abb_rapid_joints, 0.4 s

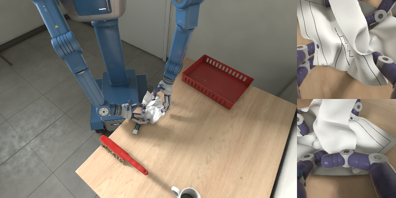R joints 66 -20 40 92 -54 -69, 500 194 17, 0 92 -39, 99 6 12, 31, tips 0 -40 146, 12 -20 112, -12 37 147. L joints 103 26 105 116 -21 -117, 461 267 32, 26 -33 -91, -89 -45 -9, 79, tips 0 47 146, 12 -49 147, -12 -50 147. Torso joints 689. Camera 997 153 799, -60 6 -80, 13 99 -2
T_ROB_R: MoveAbsJ [66.4,-20.4,40.0,91.9,-53.6,-68.9], vmax, fine, tool0;
T_ROB_R: g_MoveTo 30.9;
T_ROB_R: Set_thumb [0.0,-39.6,145.6];
T_ROB_R: Set_index [11.5,-20.0,111.6];
T_ROB_R: Set_middle [-11.5,36.9,146.7];
T_ROB_L: MoveAbsJ [103.3,26.3,105.0,116.0,-20.9,-117.2], vmax, fine, tool0;
T_ROB_L: g_MoveTo 79.2;
T_ROB_L: Set_thumb [0.0,46.8,145.9];
T_ROB_L: Set_index [11.5,-49.0,146.9];
T_ROB_L: Set_middle [-11.5,-50.1,146.8];
Set_torso [688.7];

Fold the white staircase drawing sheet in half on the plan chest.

T_ROB_R: MoveAbsJ [65.4,-20.3,38.5,90.8,-53.2,-66.9], vmax, fine, tool0;
T_ROB_R: g_MoveTo 31.4;
T_ROB_R: Set_thumb [0.0,-39.5,145.6];
T_ROB_R: Set_index [11.5,-20.1,111.4];
T_ROB_R: Set_middle [-11.5,38.5,147.3];
T_ROB_L: MoveAbsJ [103.2,26.2,104.2,114.0,-20.6,-115.0], vmax, fine, tool0;
T_ROB_L: g_MoveTo 116.6;
T_ROB_L: Set_thumb [0.0,69.1,147.5];
T_ROB_L: Set_index [11.5,-69.6,147.5];
T_ROB_L: Set_middle [-11.5,-69.2,147.9];
